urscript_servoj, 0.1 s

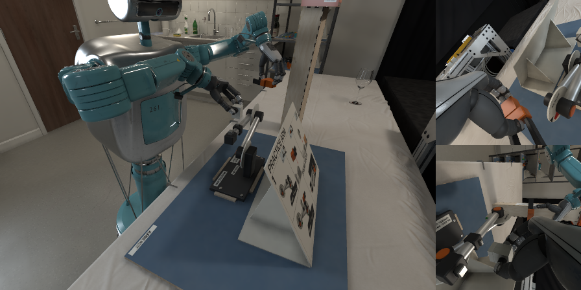R joints 115 25 -89 130 51 -57 10, 455 55 271, 70 10 -71, -11 99 3, 31, tips 15 22 124, 21 68 126, 4 68 125. L joints 116 77 -72 125 89 -82 36, 468 301 313, 0 0 -100, -97 24 0, 45, tips 15 -18 124, 21 -77 125, 5 -78 125. Torso joints 188. Base. Camera 789 -555 558, -47 71 -53, 83 56 1
servoj([2.0050, 0.4436, -1.5507, 2.2720, 0.8850, -0.9871, 0.1732]) # right
rq_move(173) # right
set_thumb([0.015, 0.022, 0.124]) # right
set_index([0.021, 0.068, 0.126]) # right
set_middle([0.004, 0.068, 0.125]) # right
servoj([2.0266, 1.3429, -1.2583, 2.1874, 1.5450, -1.4382, 0.6285]) # left
rq_move(136) # left
set_thumb([0.015, -0.018, 0.124]) # left
set_index([0.021, -0.077, 0.125]) # left
set_middle([0.005, -0.078, 0.125]) # left
set_torso([0.188])
set_base([0.000, 0.000, 0.0000])

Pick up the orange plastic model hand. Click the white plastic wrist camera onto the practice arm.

servoj([1.9862, 0.4067, -1.5724, 2.2570, 0.8497, -0.9814, 0.1532]) # right
rq_move(213) # right
set_thumb([0.016, 0.041, 0.119]) # right
set_index([0.020, 0.057, 0.122]) # right
set_middle([0.004, 0.059, 0.122]) # right
rq_move(175) # left
set_thumb([0.019, -0.059, 0.108]) # left
set_index([0.020, -0.047, 0.116]) # left
set_middle([0.004, -0.062, 0.121]) # left
